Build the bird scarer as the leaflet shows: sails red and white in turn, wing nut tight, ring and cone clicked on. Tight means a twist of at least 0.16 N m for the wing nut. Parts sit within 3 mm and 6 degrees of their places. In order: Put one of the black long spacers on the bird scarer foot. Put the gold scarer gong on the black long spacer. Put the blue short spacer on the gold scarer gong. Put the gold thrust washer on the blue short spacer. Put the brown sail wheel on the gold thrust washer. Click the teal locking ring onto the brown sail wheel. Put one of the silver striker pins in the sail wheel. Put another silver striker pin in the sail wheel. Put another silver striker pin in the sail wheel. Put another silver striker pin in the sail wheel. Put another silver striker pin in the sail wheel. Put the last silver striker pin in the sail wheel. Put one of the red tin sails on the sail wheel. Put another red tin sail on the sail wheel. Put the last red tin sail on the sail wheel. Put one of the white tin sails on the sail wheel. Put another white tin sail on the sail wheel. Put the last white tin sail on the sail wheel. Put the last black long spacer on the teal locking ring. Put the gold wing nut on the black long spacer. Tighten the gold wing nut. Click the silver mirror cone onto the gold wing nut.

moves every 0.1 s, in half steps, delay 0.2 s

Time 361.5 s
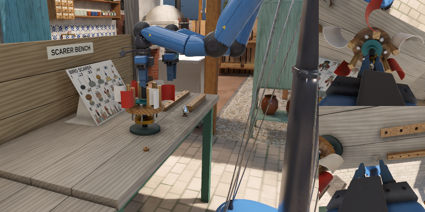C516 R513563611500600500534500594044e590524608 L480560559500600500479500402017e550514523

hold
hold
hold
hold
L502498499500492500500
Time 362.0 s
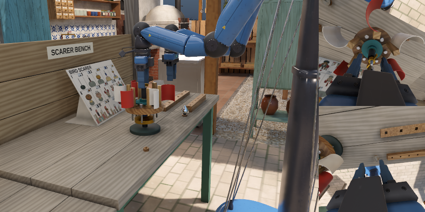C516 R513563611500600500534500594044e590524608 L480560559500600500480500402057e550514523

L502496499500482500500
L500496500500468500500
L500496500500454500500
L500498500500434500500
L500500500500414500500
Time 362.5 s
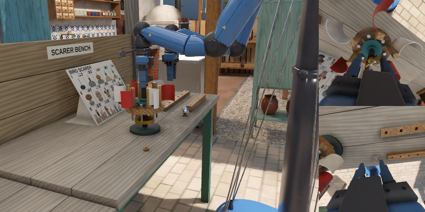C516 R513563611500600500534500594044e590524608 L480560559500600500504500400057e550514522

L500500500500402500500
L500500500500398500500
L501500502500398500500
L501500502500400500500
L500500500500400500500
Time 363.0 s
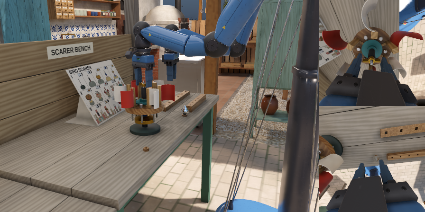C516 R513563611500600500534500594044e590524608 L480560559500600500582500443057e550514523

L500500500500398500500
L500500500500398500500
L502500499500398500500
L502500499500400500500
L500500500500400500500
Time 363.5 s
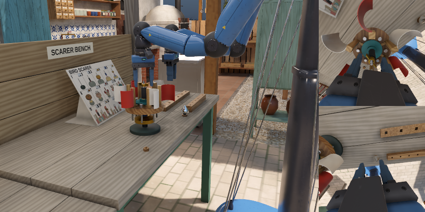C516 R513563611500600500534500594044e590524608 L480560559500600500593500536057e551514522

L500498500500398500500
L500498500500398500500
L500498500500398500500
L500500500500398500500
L500500500502400499500
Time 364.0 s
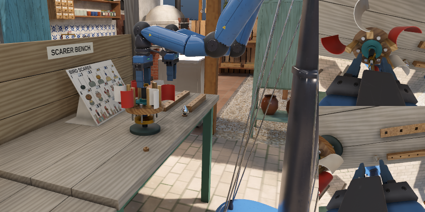C516 R513563611500600500534500594044e590524608 L480560559500600500522500598057e550514523

L503498501502400499500
L503498501500398500500
L500500500500398500500
L500500500500398500500
L500498500500398500500
